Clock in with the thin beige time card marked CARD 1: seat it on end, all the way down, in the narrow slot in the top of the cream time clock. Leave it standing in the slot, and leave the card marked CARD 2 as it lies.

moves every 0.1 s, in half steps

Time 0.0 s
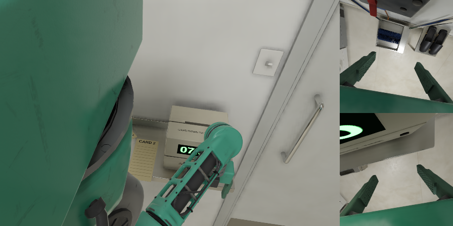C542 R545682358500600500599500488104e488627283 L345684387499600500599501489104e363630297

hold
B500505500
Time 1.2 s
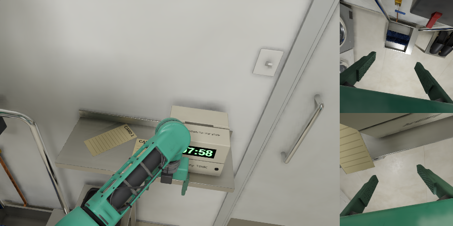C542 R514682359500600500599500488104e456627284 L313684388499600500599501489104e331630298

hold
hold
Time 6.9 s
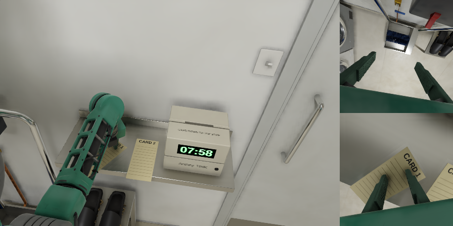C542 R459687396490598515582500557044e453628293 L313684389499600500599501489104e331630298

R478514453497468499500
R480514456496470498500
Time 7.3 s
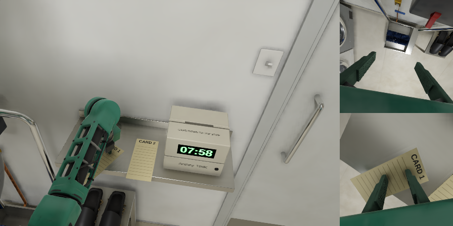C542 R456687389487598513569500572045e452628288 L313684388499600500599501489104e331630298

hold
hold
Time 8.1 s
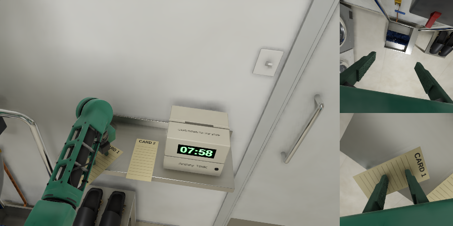C542 R454685386495599512568494573039e451629284 L313684388499600500599501489104e331630298

R473486472510512456500
R465488465514514451500
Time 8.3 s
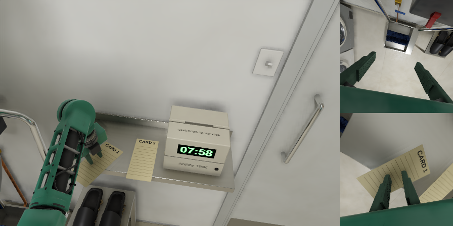C542 R453684384507599515569485571027e450629279 L313684388499600500599501489104e331630298

R456488464517516447500
R454492460517518447500
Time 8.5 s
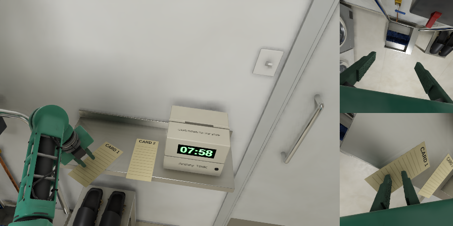C542 R447682379530593520568464564026e451629275 L313684388499600500599501489104e331630298

R452494461520520445500
R456498466522518449500
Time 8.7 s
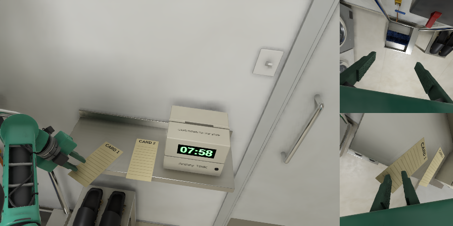C542 R442682375550583524563446556026e451629274 L313684388499600500599501489104e331630298

R459500471525516449500
R464504473529514452500
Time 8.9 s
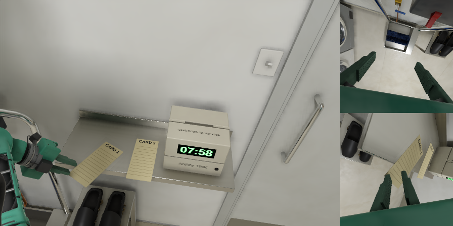C542 R438682372565570527555431547026e450629276 L313684388499600500599501489104e331630298

R470506474532512452500
R480510479534508453500
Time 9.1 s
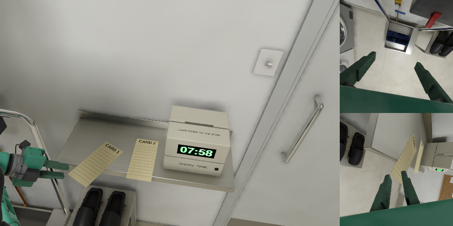C542 R435682369578555532543417536026e447630279 L313684388499600500599501489104e331630298

R487512487534506453500
R494512494534504456500
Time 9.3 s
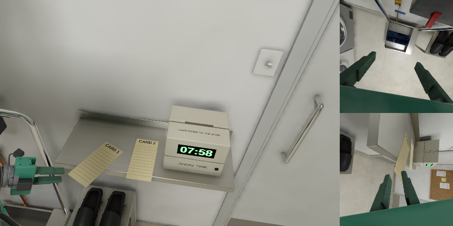C542 R434684368586536536529407524026e443630283 L313684388499600500599501489104e331630298

R499510498531504462500
R503510501523502469500
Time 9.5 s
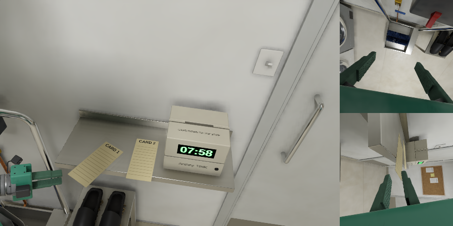C542 R433685368591519538515402512026e439630287 L313684388499600500599501489104e331630298

R503506501520500476500
R503502501514500484500
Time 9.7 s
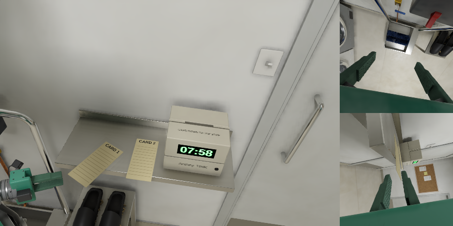C542 R434685368592507538506400505026e435629290 L313684388499600500599501489104e331630298

R504502500509500488500
hold
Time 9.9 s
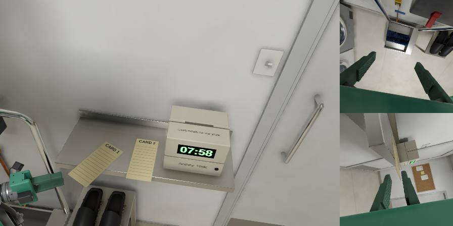C542 R434686368592502539501400501026e433629292 L313684388499600500599501489104e331630298

hold
hold
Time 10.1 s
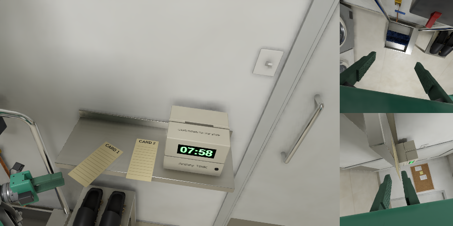C542 R434686368592501539500400501026e432628292 L313684388499600500599501489104e331630298

hold
R514500508
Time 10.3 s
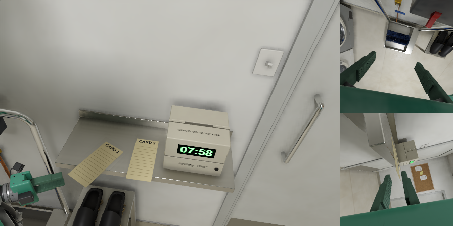C542 R434686368592501539501400501026e432628292 L313684388499600500599501489104e331630298

R533498515503500501500
R549496522
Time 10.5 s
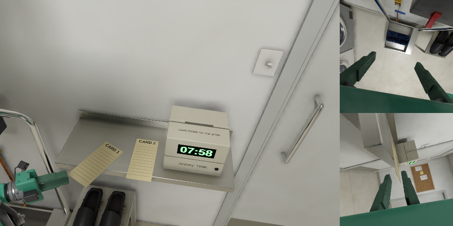C542 R439685370592500538501400500026e434629291 L313684388499600500599501489104e331630298

R554496523
R549498522
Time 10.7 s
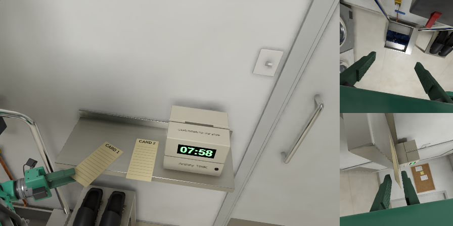C542 R445685373592501538501400500026e437630290 L313684388499600500599501489104e331630298

R541500517500500500488
R527500514
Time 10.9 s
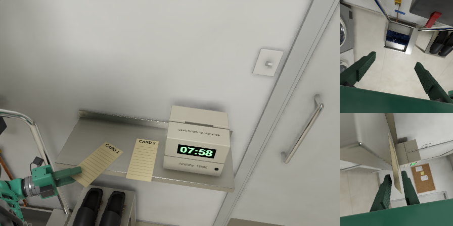C542 R449685374592501538501400500026e439630290 L313684388499600500599501489104e331630298

R515500509
R507500503
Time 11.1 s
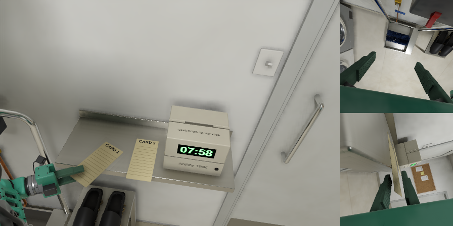C542 R450685375592501538501400499024e439630290 L313684388499600500599501489104e331630298

hold
hold
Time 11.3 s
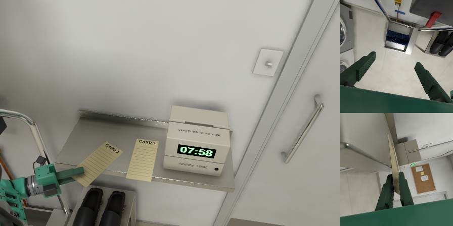C542 R450685375592501538501400500014e440630289 L313684388499600500599501489104e331630298

R500500500500500500486
hold
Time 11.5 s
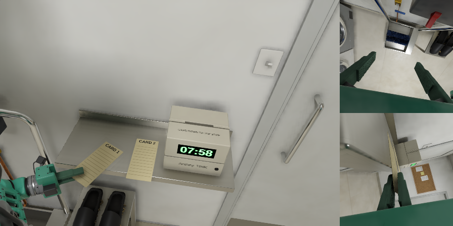C542 R450685375592501538501400499005e440630289 L313684388499600500599501489104e331630298

hold
hold
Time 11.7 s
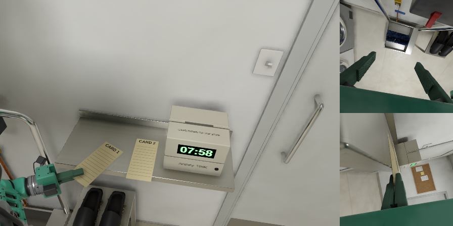C542 R450685375592501538501400499000e440630289 L313684388499600500599501489104e331630298

hold
hold
